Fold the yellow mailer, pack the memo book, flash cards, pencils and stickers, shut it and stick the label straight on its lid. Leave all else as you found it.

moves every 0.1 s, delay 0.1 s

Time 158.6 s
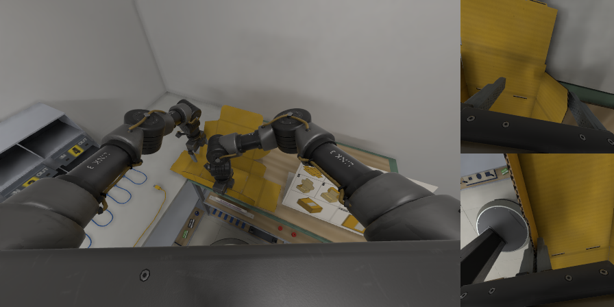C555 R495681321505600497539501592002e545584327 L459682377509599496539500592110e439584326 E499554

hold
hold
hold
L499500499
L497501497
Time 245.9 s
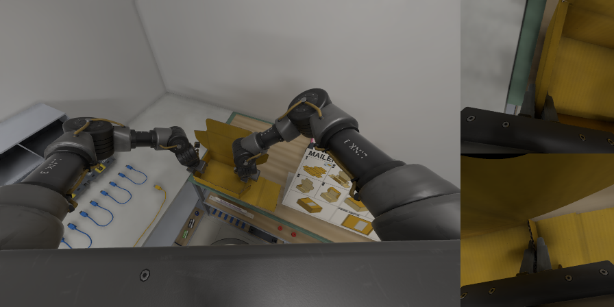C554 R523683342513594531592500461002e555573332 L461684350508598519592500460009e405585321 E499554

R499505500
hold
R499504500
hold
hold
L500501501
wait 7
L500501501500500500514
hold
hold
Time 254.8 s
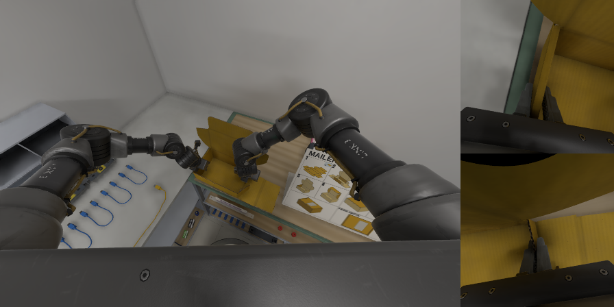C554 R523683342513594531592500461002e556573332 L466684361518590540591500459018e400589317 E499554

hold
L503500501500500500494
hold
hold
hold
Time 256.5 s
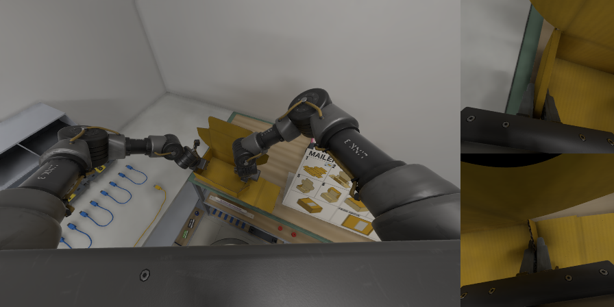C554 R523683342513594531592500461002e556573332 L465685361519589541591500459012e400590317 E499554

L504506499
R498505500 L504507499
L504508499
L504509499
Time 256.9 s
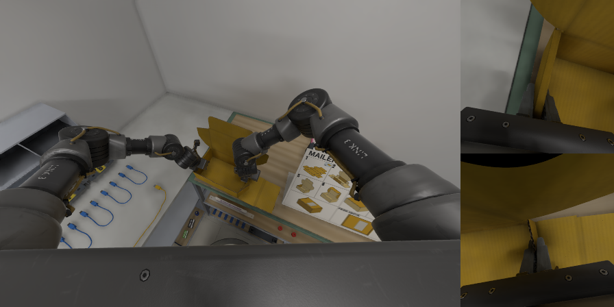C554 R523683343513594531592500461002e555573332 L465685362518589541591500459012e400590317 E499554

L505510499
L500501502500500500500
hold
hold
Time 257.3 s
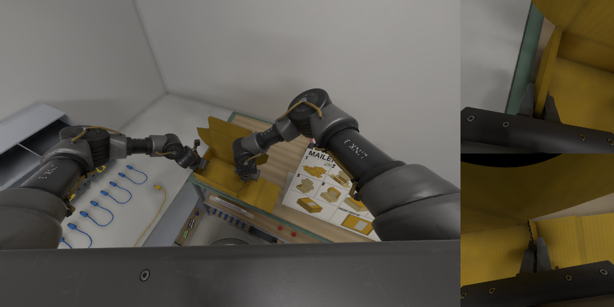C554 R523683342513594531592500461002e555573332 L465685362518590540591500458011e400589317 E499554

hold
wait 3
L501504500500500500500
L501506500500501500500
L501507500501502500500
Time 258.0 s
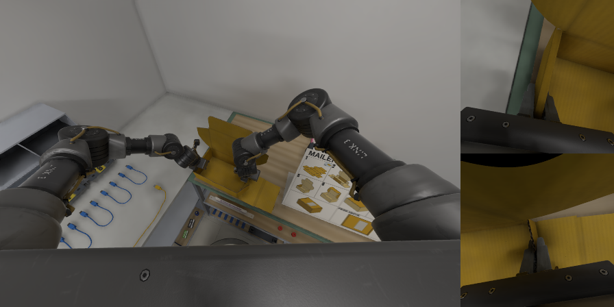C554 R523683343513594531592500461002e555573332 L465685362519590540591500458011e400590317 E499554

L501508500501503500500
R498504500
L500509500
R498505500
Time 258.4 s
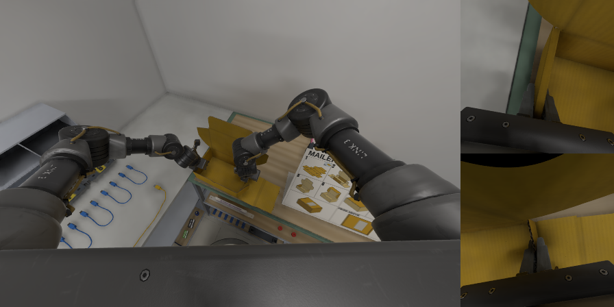C554 R523683343513594531592500461002e555573332 L465685362519590540590500456011e400590317 E499554

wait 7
L500509501
hold
hold
L500508501501501499497
L500509501501501499497
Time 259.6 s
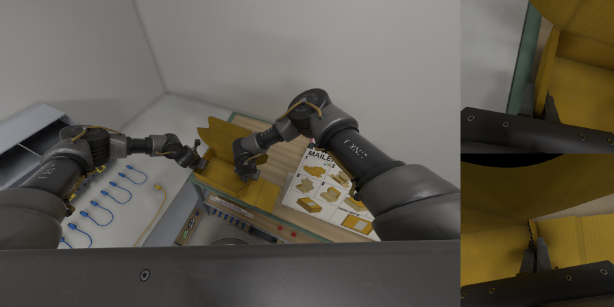C554 R523683343513594531592500461002e555573332 L465685362519590539590500456011e400590318 E499554

L500510501501501499504
hold
L501510501501500499504
hold
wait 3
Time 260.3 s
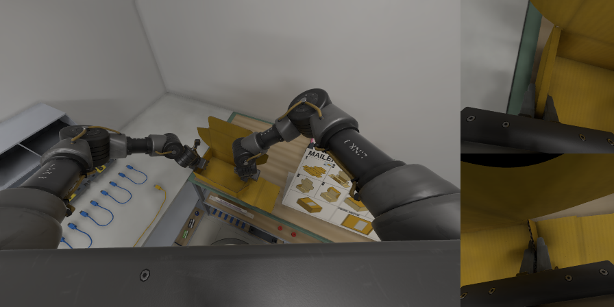C554 R523683343513594531592500461002e555573332 L465686362519590539589500455009e400590318 E499554

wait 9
R499501501499500500528
R499501499499500500540
R499501495495501502540
R499501492490503505540
R501500491487504506540
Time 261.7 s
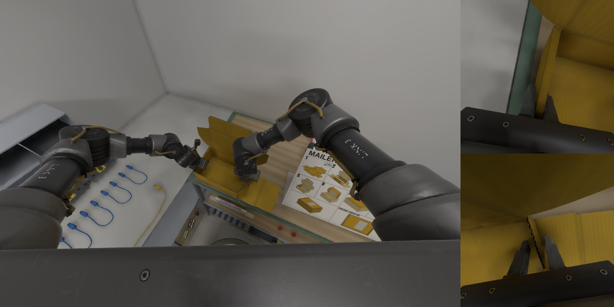C554 R523683341511596525591500460042e558573333 L465685362519590539589500455009e401589318 E499554

R501501490487505506528
R499501487489507506500
R495502485492509505500
R494501484493509504500
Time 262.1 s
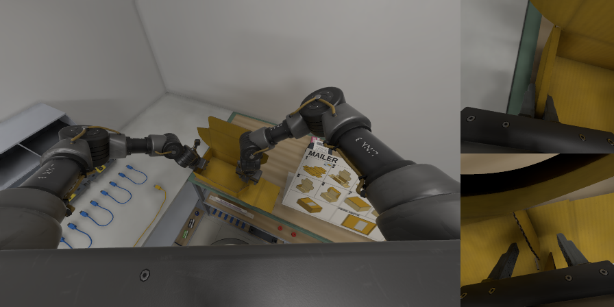C554 R522683335505599510587501452070e564573333 L465686362520590539589500455009e400589318 E499554

R494501483493509504500
R494501484493510504500
R494501484494510504487
R495501487496511503500
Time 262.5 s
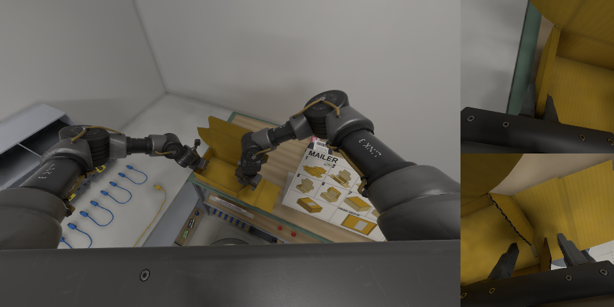C554 R520683329501600502581500442070e566574332 L465686362520590539589500455009e400590318 E499554

R497501491498512501474
R499502494499512500500
R498502495500512500476
R498502495500512500500
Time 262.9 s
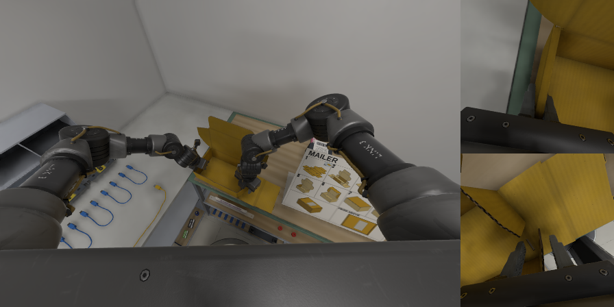C554 R519683325500600500570500428030e568577332 L465686362520590539589500455009e400590318 E499554

R498501495500512500500
R499501497500508500500
hold
hold
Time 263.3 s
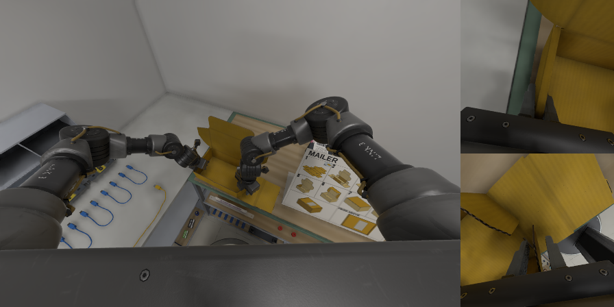C554 R518683323500600501561501421030e568578332 L465686362520590539589500455009e400590318 E499554

hold
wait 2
R500502503
hold
hold
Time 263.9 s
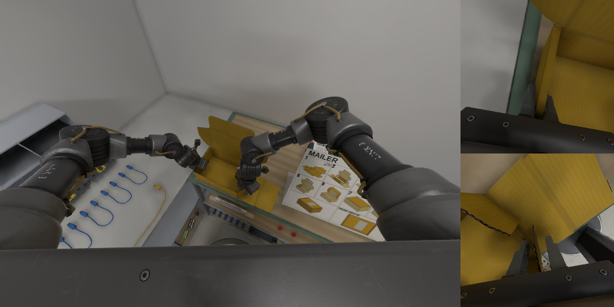C554 R518684323500600501561501421030e568578331 L465686362519590539589500455009e400589318 E499554

R500501502
hold
hold
R500501502499500500470
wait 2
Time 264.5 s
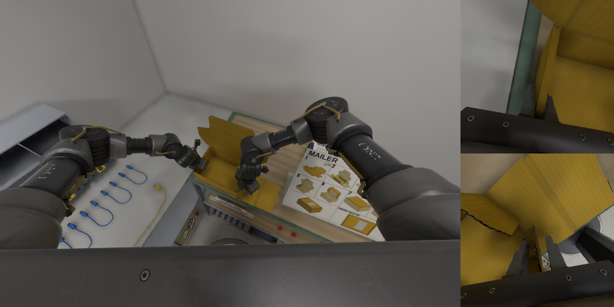C554 R518684323500600500561500421030e568578331 L465686362519590539589500455009e400590318 E499554

hold
hold
hold
hold
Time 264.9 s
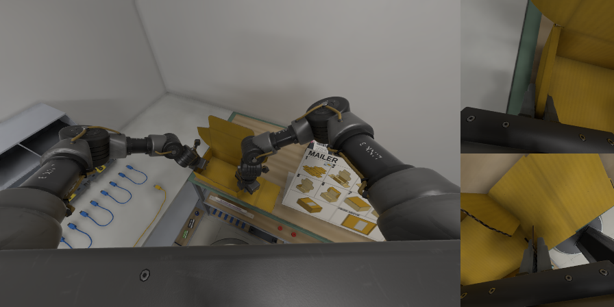C554 R518683324498600501561502421002e569578332 L465686362520590539589500455009e400590318 E499554

L501510500
hold
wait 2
R501502501497500498500
R501503501496500499500
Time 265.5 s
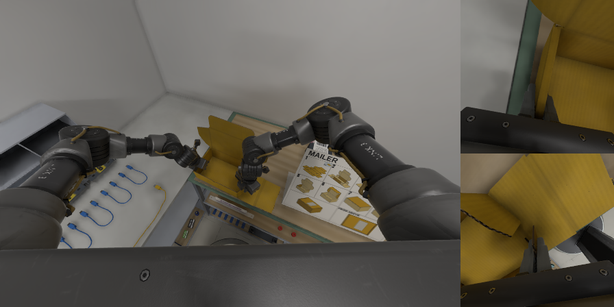C554 R518684324497600501561503421002e570578331 L465686362520590539589500455009e400590318 E499554

R500503501495500499500
R500503501495501499500
R500503501495501499500
R500504501495500499500
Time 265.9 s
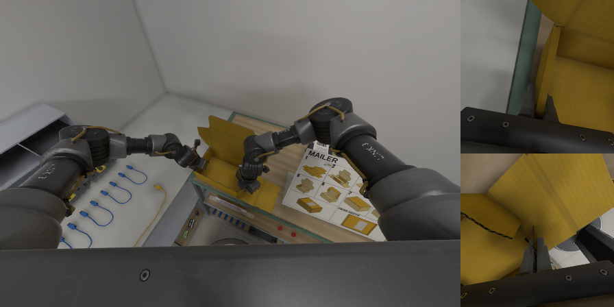C554 R518684324495600498561501421002e571579331 L465686362520590539589500454009e400590318 E499554

R501504502495500499500
R501503502495500499500 L500510501
R501503502495501499500
hold
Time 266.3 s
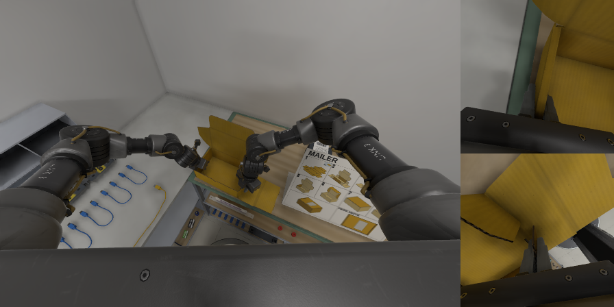C554 R518685324493600493562499421002e573579331 L465686362520590539589500455009e400590318 E499554

hold
R500502501498500497500
hold
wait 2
R500501501498500497533
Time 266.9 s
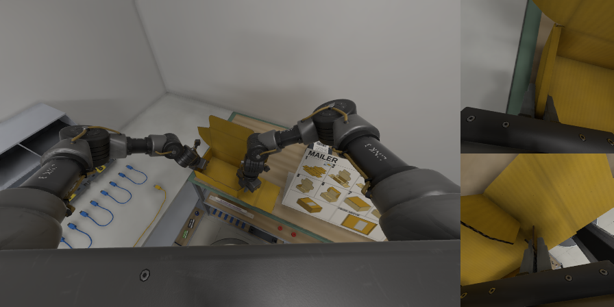C554 R518685324492599492561499421002e573580331 L465686362520590538589500454009e400590318 E499554

R500500501498499497500
R496500504500494496500
R492500508502489495500 L500510501502499500500
R489499511504486495500
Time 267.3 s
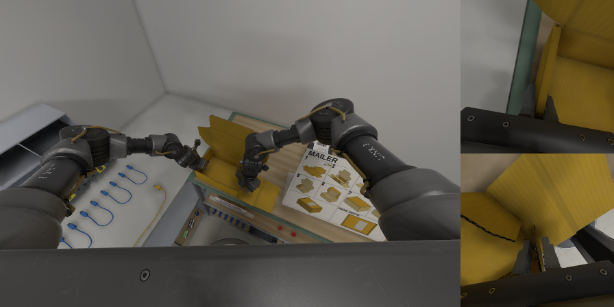C554 R516685325496600493567498426034e569579331 L465686362519590539589500455009e400590318 E499554

R489499512504485496500
R489499512504485497500
R490500512504486497500
R489500511503488499500
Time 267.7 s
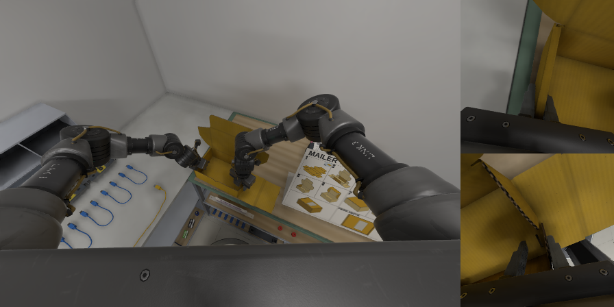C554 R512684329501600499580498440035e560576332 L465686362519590539589500455009e400590318 E499554

R489501510502489500500
R491501509501490502500
R491501509501490502500
R491500509501491502500
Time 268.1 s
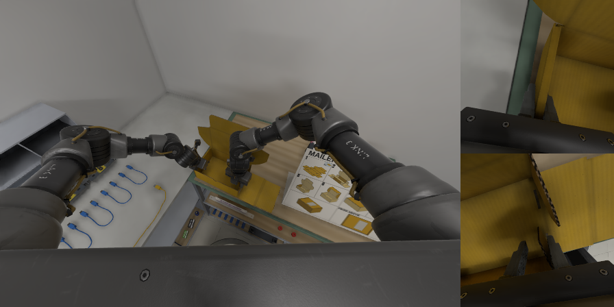C554 R509684332500600501588500452035e556575332 L465686362519590539589501455009e401590318 E499554

R490500508502491502500
R489501505502492503500
R489501501501493503500
R489501499501494504500
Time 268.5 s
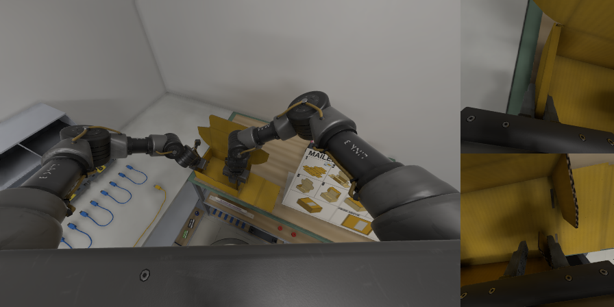C554 R505684333497600503593504462035e554575332 L465686362519590539589501455009e401590318 E499554

R488501498501494504500
R489502497501495504500
R488502496501496503500
R488501496501497503500
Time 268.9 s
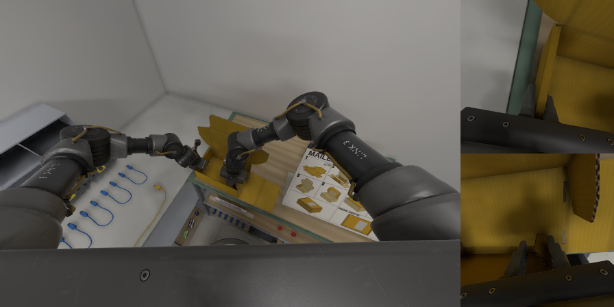C554 R500684332492600504595509469035e554575331 L465686362519590538589501455009e401590318 E499554

R488501496501498503500
R492501498500499503500
R496501499
hold
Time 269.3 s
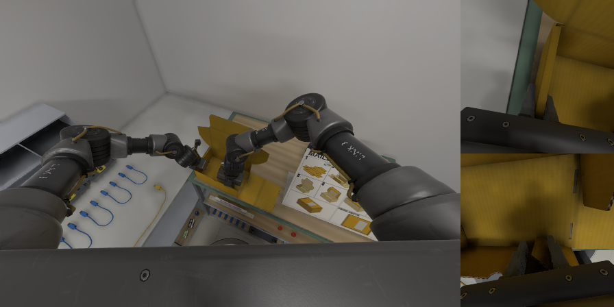C554 R497684330488599505595513471035e553576331 L465686362519590538589501455009e401590318 E499554

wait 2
L501510501502500499508
L501511501
L501512501
hold
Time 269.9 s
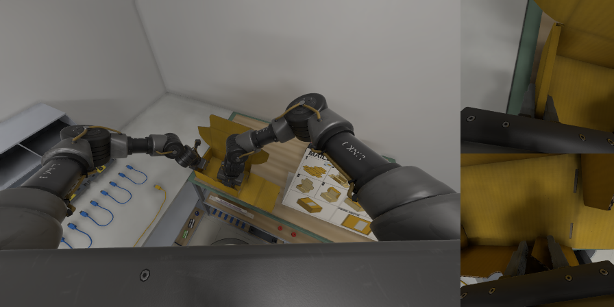C554 R497684330488599505595513471035e553576331 L465686362519590538589501455009e401590318 E499554

L500513501
hold
hold
hold
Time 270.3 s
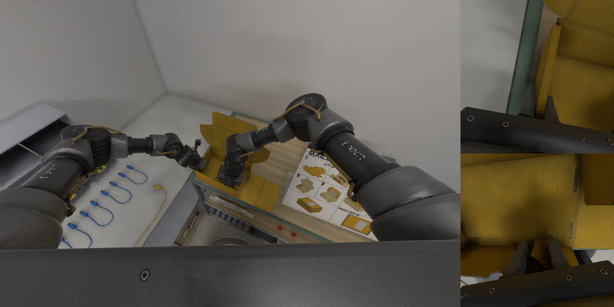C554 R497684330488599505595513471035e553576332 L465686362519590538589501455009e401590318 E499554

L500514501
hold
L501513501
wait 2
L501513501
hold
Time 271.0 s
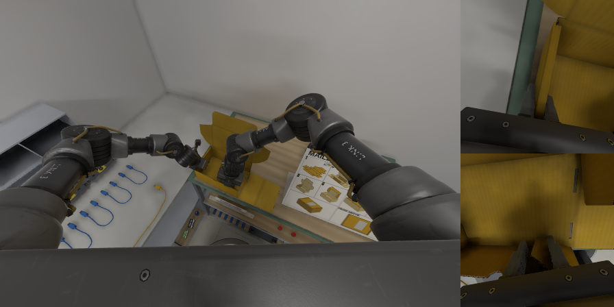C554 R497684330488599505595513471035e553576332 L465686362519591538589501455009e401590318 E499554

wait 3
L501512501503499498514
L501509501503499498508
L501507501
hold
L501507501503500499500
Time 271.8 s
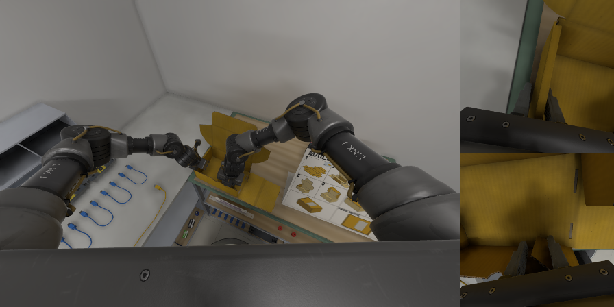C554 R497684330488599505595513471035e554576331 L465686361519591538589500455017e401590317 E499554

L501507501
L500506501
hold
L500505501
hold
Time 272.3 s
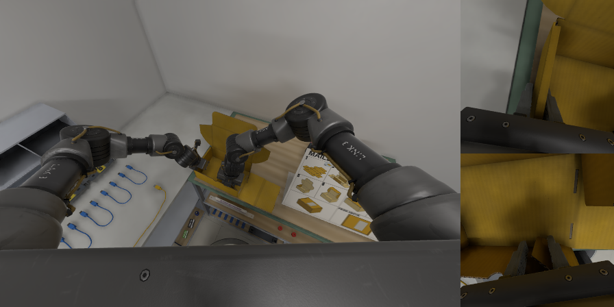C554 R497684330488599505595513471035e553576331 L465686362519590539589501454017e400590317 E499554

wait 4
L500502501501500500500
L500504500501499499500
L501503501
L500503500
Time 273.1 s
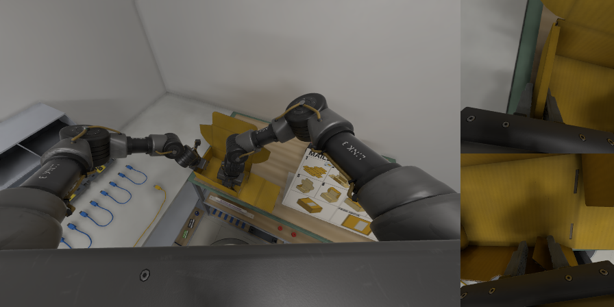C555 R497684330488599505595513471035e554576331 L465686361519590539589500455017e400590317 E499554

L500502500
L500501500
L500500500
L500499500
hold
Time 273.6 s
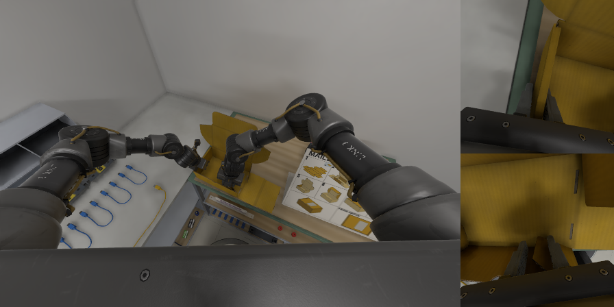C555 R497684330488599505595513471035e554576331 L465685361519590539589500455017e400589317 E499554

hold
hold
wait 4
L500501499
hold
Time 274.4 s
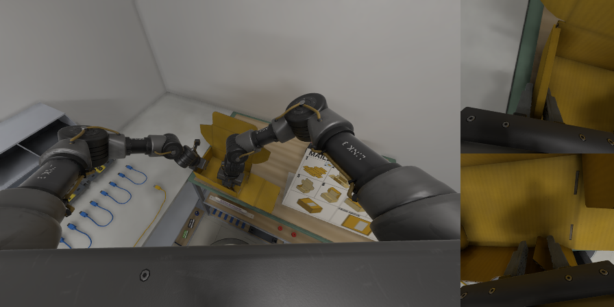C555 R497684330488599505595513471035e554576330 L465685361520590540589500455017e400589316 E499554

hold
L500500499
hold
hold
R500488500 L500501500501500500503
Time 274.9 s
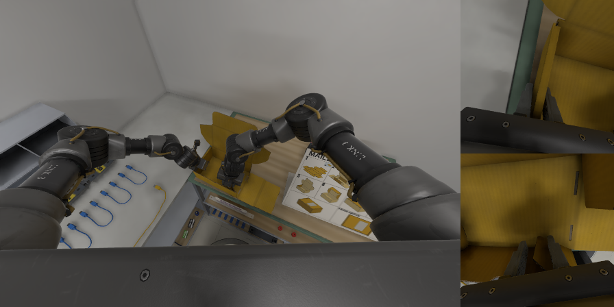C555 R497684330488599505595513471035e554576330 L465685361520590540589500455017e400590316 E499554

R501476501 L499501500501500500496
R501468502 L499502500
R501469501 L500503500500500500491
R501468502
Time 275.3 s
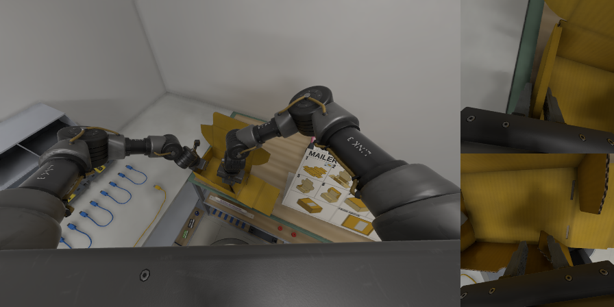C555 R498675330488599505595513471035e555568332 L465685361520590540589501455020e399590316 E499554

R501469502500501500503 L500503500
R504479500499507500500
R505490497498515500493 L500502500501500500497
R507497496497520500500
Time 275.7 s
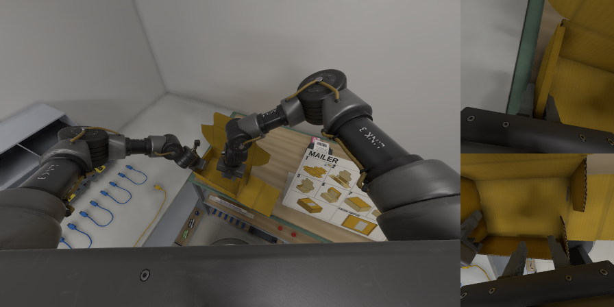C554 R499665331488599505593513466038e558562333 L465686361520590540589500455012e400590317 E499554

R507498496498520501491
R508497496498520501500
R508497496498520500500
R507497496498520500500
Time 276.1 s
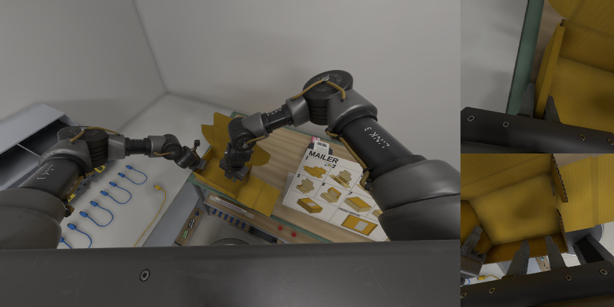C555 R501664329489599505580512441029e561563333 L465686361520590539589500455011e399590316 E499554

R507498497498520500495
R508498496498521501500
R508497496498520501500
R508497496498520501500
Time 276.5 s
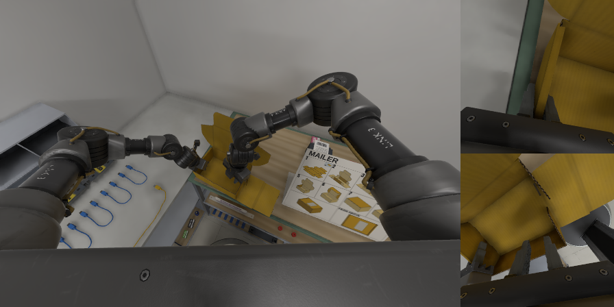C555 R504663327490599506561511421024e565564333 L465686361520590539589500455011e399590316 E499554

R507498496497520500496 L500502501501500500503
R500500500500499500500 L500500500500500500500
L500500500500500500497
hold
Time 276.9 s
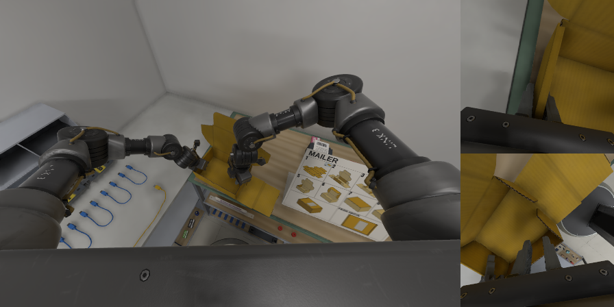C555 R506662327490599506551510415020e566564333 L465685361520590539589500455014e399590316 E499554

hold
R500500500 L500500500500500500507
L500500500500500500508
L500501500
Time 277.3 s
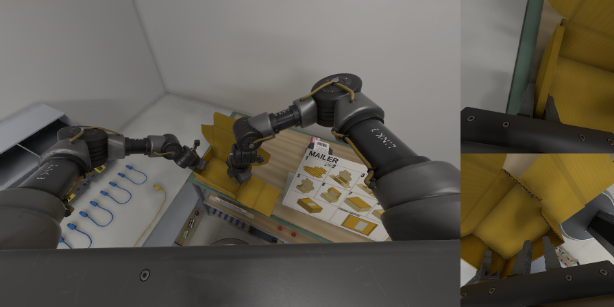C555 R505662327490599506553510416020e566564333 L465685361521590539589499454011e399590316 E499554

hold
hold
L500502501501499501508
hold
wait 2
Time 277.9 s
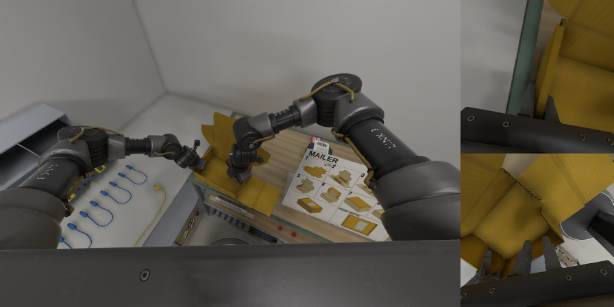C554 R505662327490599506553511416020e566564333 L465686361520590539589500454011e399590317 E499554

R502499499499508500486
R505498498498515500488
R508497497498520501500
R508498497498520501494
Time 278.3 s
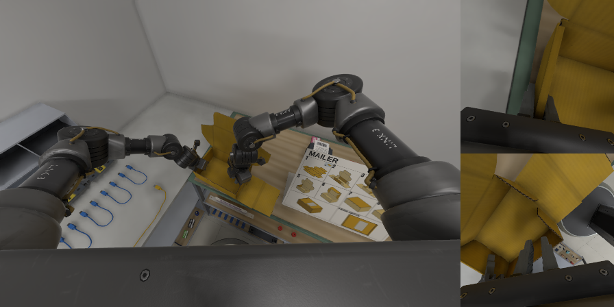C554 R507662326490599506539509408006e567565333 L465685361520590539589500454011e399590317 E499554

R508498496498520500500
R507498496498520500504
R507498496498520500500
R508498496498520501503
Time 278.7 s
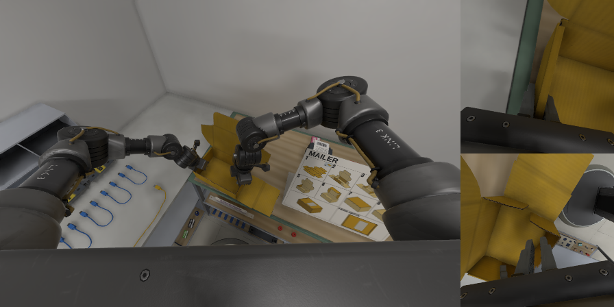C554 R510661325491599506513507401012e570566333 L465685361520590539589500454011e400590316 E499554

R508498496497520501500
R508498496497520501500
R510500494498519501500
R512501493499520503496
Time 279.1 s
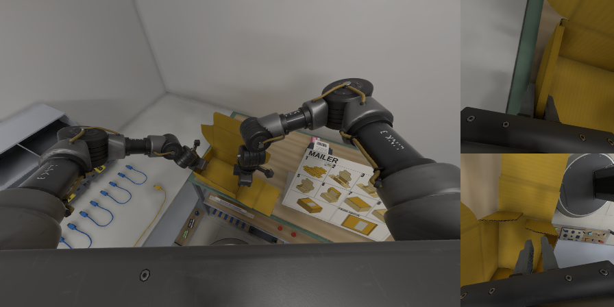C554 R513660323491599505486504401015e574567333 L465685361520590539589500454011e399590316 E499554

R514502492500520504500
R514501493500519504495
R514501492500519503500e517502498
R514501492499519503500
